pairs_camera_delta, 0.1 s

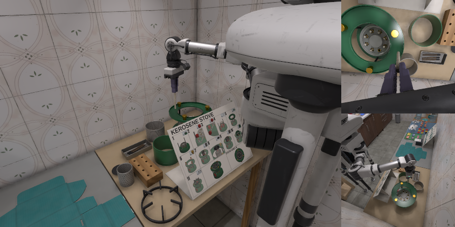R 22 -122 990, 4 89 45, -55 40 -73, 8. Base. Camera 671, -5 -89 -45

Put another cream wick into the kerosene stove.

position x=+25 y=-22 z=+40 rotation rx=+0.6 ry=+5.1 rz=+2.2 grip=-3
